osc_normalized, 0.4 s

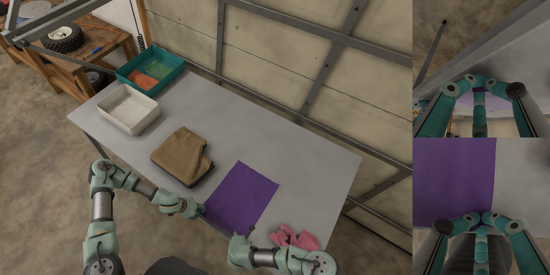R 432 -38 844, 40 10 -91, -41 -87 -27, 2, tips 0 -11 148, 8 4 148, -5 3 148. L 426 188 846, 39 -34 -86, 25 93 -26, 0, tips 0 7 147, 7 1 147, -6 -8 149. Base. Camera 185 -38 1959, 44 34 -83, 60 -80 0

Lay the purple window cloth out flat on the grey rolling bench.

[-0.002, 0.007, 0.058, 0.000, 0.000, 0.000, 0.35, 0.000, -0.108, 0.007, 0.116, 0.068, 0.011, -0.124, 0.072, 0.011, 0.003, -0.008, 0.064, 0.000, 0.000, 0.000, 0.36, 0.000, 0.122, 0.003, 0.117, -0.078, 0.009, -0.126, -0.075, 0.015, 0.000, 0.000, 0.000]
